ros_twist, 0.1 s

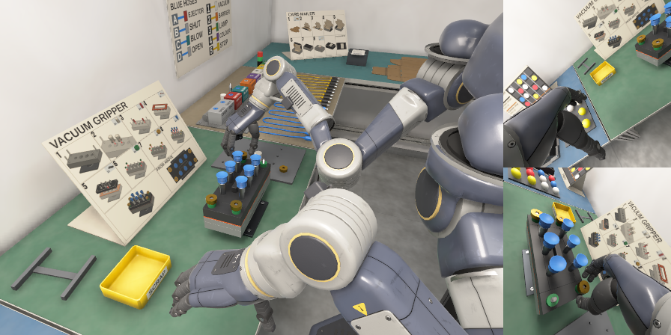R 528 -105 938, 0 0 -100, 68 74 0, 36, tips 15 21 125, 24 72 125, 6 72 126, -10 41 63, -22 39 58. L 335 357 999, 0 0 -100, -100 0 0, 96, tips 15 12 123, 21 -106 124, 4 -106 125, -13 -107 122, -28 -104 102. Base. Camera 210 572 1411, 32 -75 -57, -92 -40 0

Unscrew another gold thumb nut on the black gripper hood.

right_twist: {linear: {x: 0.005, y: 0.001, z: -0.002}, angular: {x: 0.00, y: 0.00, z: -1.77}}
right_gripper: {position: 0.036}
right_thumb: {thumb_x: 0.000, thumb_y: 0.000, thumb_z: 0.000}
right_index: {index_x: 0.000, index_y: 0.000, index_z: 0.000}
right_middle: {middle_x: 0.000, middle_y: 0.000, middle_z: 0.000}
right_ring: {ring_x: 0.000, ring_y: 0.000, ring_z: 0.014}
right_little: {little_x: 0.000, little_y: 0.000, little_z: 0.000}
left_twist: {linear: {x: 0.000, y: 0.000, z: 0.000}, angular: {x: 0.00, y: 0.00, z: 0.00}}
left_gripper: {position: 0.096}
left_thumb: {thumb_x: 0.000, thumb_y: 0.000, thumb_z: 0.000}
left_index: {index_x: 0.000, index_y: 0.000, index_z: 0.000}
left_middle: {middle_x: 0.000, middle_y: 0.000, middle_z: 0.000}
left_ring: {ring_x: 0.000, ring_y: 0.000, ring_z: 0.000}
left_little: {little_x: 0.000, little_y: 0.000, little_z: 0.000}
cmd_vel: {linear: {x: 0.000, y: 0.000}, angular: {z: 0.00}}
